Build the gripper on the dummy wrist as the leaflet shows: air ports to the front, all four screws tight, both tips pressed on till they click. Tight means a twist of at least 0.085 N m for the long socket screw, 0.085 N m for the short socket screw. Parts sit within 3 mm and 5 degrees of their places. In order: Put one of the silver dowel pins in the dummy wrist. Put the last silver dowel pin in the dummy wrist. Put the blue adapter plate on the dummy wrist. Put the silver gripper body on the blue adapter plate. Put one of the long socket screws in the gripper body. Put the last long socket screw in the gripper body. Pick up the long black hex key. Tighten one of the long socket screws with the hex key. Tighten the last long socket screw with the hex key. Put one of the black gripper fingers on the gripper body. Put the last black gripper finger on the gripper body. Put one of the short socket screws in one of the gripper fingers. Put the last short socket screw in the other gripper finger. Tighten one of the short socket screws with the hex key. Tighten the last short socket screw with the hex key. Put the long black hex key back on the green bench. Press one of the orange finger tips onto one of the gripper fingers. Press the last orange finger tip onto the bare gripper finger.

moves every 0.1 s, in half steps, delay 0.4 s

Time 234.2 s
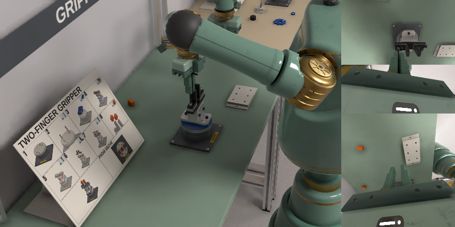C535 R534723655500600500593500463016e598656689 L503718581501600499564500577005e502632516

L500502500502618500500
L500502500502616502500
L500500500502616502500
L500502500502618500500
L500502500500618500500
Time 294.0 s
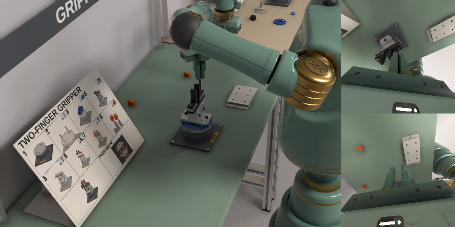C535 R534723655500600500593500463016e598657689 L512718602501600500592499540005e503642533

L500500500500558500500
L500500500502552500500
L500500500502552500500
L500500500500554500500
L500500500500554500500
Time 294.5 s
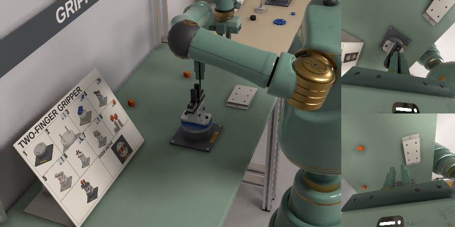C535 R534723655500600500593500463016e598657689 L512718602500600500599500490005e501647532

L502500500500552500500
L502500500502552500500e498510498
L502500500502554500500
L500500500500554500500
L500500500500552500500
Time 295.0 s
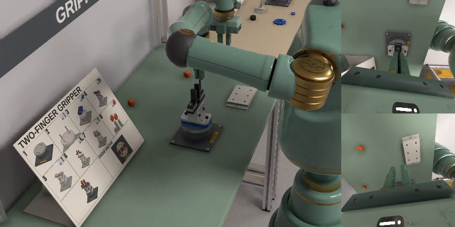C535 R534723655500600500593500463016e598657689 L512718602501600500582499442005e500653531

L500500500500552500500
L502500500502552502500
L502500500502552502500
L500500500500554500500
L500500500500554500500
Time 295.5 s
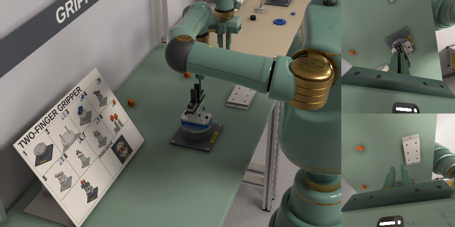C535 R534723655500600500593500463016e598657689 L511718602501600500543499410005e499657531

L500500500500552500500
L500500500502552500500
L500500500502554500500
L500500500500550500500
L500500500500538500500
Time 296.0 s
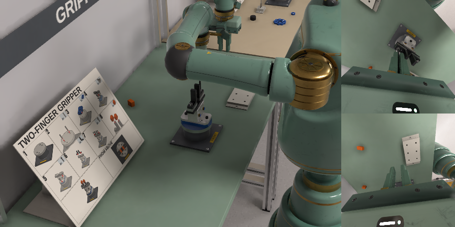C535 R534723655500600500593500463016e598657689 L512718602500600500493500400005e499662530

L500500500500482500500
hold
hold
L502498500
hold
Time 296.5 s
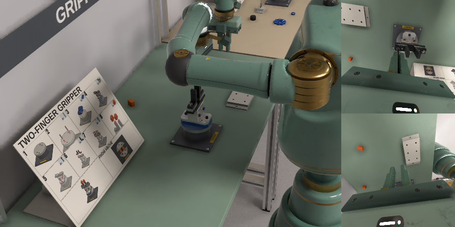C535 R534723655500600500593500463016e598657689 L511718602501600500450500413005e499666530

hold
L502500500502502500500
L500500500502508500500
L500500500500518502500
L500500500500520502500
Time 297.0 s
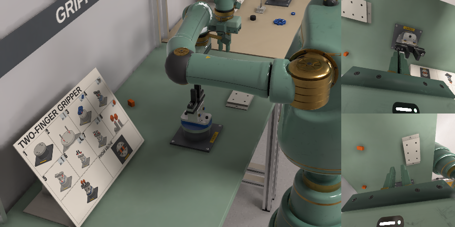C535 R534723655500600500593500463016e598657689 L512718602501600500462500407005e499665530

hold
hold
L500498500500502500500
L500498500500504500500
L500498500500514502500
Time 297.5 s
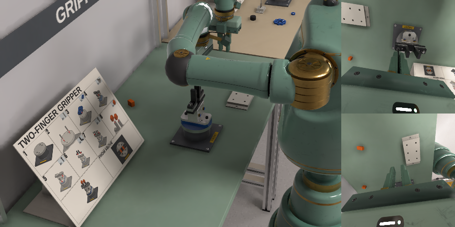C535 R534723655500600500593500463016e598657689 L512718602500600500452500412005e499666530

L500498500500522502500
L500500500500516500500
hold
hold
L500498500500492502500
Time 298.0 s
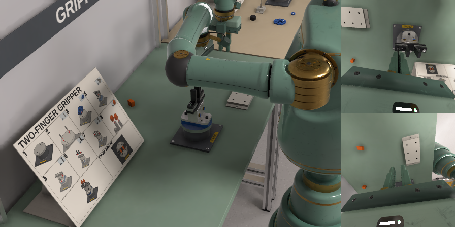C535 R534723655500600500593500463016e598657689 L512718602500600500446500416005e499667530

L500496500500484500500
L500482500502486500500
L500466500502492502500
L502442498500496500500
L501428496500492498500
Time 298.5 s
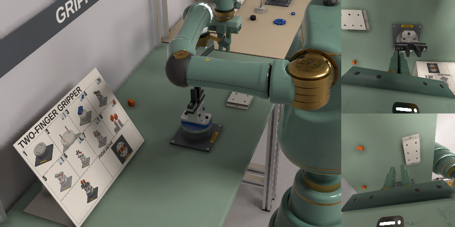C535 R534723655500600500593500463016e598657689 L512718602500600500445500416005e499667530

L493432481505466495500
L487448466513440492500
L481476454516424487500
L478500451514418484500
L478510453513418480500
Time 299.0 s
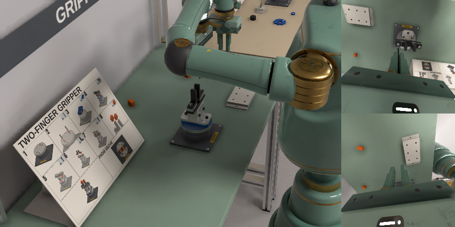C535 R534723655500600500593500463016e598657689 L511705601501600502455502411005e499658530

L479512455513420478500
L478512453510420476500
R499498496500500500514 L478510451510420472500
R491496479496500503500 L480510450510420470500
R481494456490500504500 L478512453507422467500
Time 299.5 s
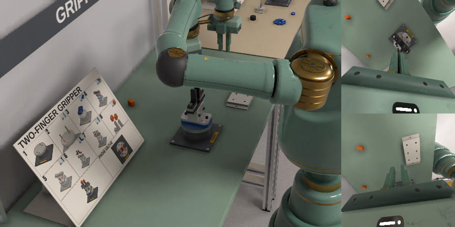C535 R534723655500600500593500463016e598657689 L505702589508598518528516405005e495654509

R469490432485500506500 L478512453507424465500
R460488411481500509500 L478510453506424463500
R453486394477500510500 L480510450506426459500
R447484383473500510500 L480510450503428455500
R445484379472502513500 L478510453503430453500
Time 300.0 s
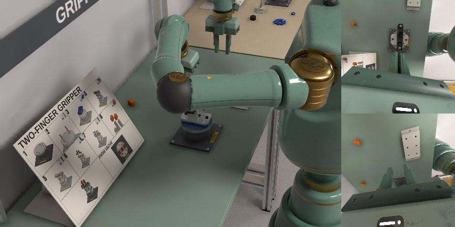C535 R531723649499600495593500463030e595657689 L499705577515593535588504453005e496657487

R445482379472502513500 L478510453501430453500
R445482379472500513500 L478508453500432451500
R445482379472500513500 L480508452500436449500
R445482379472502513500 L481510456500444451500
R445480379472502513500 L484510462499452456500
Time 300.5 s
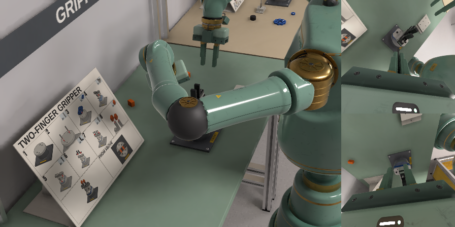C535 R517719619489596473593500462030e580662683 L493708564521584551591465520005e502661468

R447480379472500513500 L487514470498460462500
R447482383472500513500 L490518477499468470500
R451486392476502512500 L494520485499480480500
R457492404479502511500 L496520490498492490500e502500498
R466508422485500508500 L500512498500498498500
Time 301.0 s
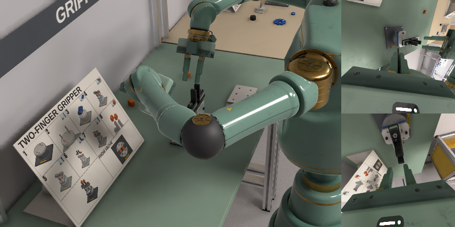C535 R502714586480584450592499462030e563670670 L487711552526574563544433560005e509664456

R475522443491500505500 L502504500500498500500
R484524464 L502500500
R493520479
R496512490
hold
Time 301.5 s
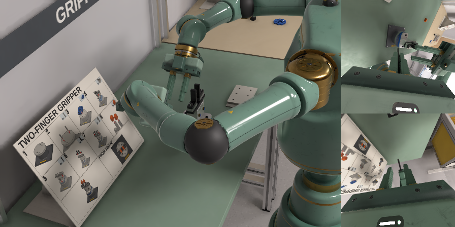C535 R491713560474572436592499462030e552678653 L486715549527570566527429565005e511665454

hold
hold
hold
R500506490 Le500492502
R499512480500500502500
R497514478501498504500
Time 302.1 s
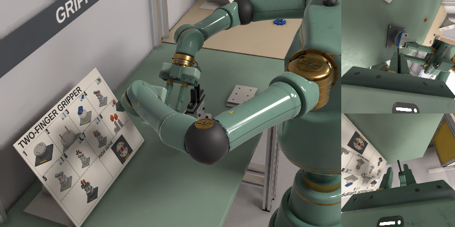C535 R489716556473571435592500462030e550682648 L486715549527571566527429565005e511665453

R495516481
R496512485
R496510488
hold
hold
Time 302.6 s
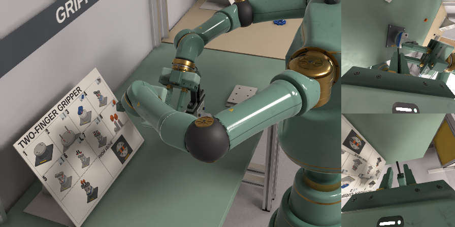C535 R488719552473571435593501462030e549682645 L486716549527571566527429565005e511664454

R500498502500500500470
hold
hold
hold
R502500500
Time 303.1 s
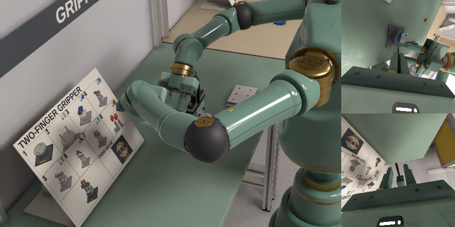C535 R487721550473571435593501462024e549684642 L486715549527571566527429565005e511664454

hold
hold
R502498500
hold
hold
R504498499
hold
hold
L500500500500500500530
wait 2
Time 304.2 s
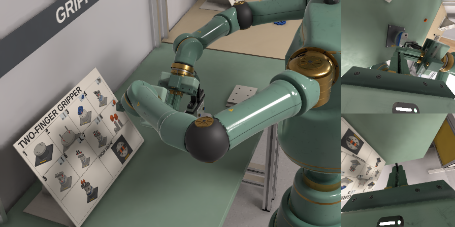C535 R487721550472571435592501462004e549683643 L486715549527570566527429565005e511664454

R500498500
L500496498
L496482486
L489466471
L483450454
R502498502502500502500 L479442443496500501500
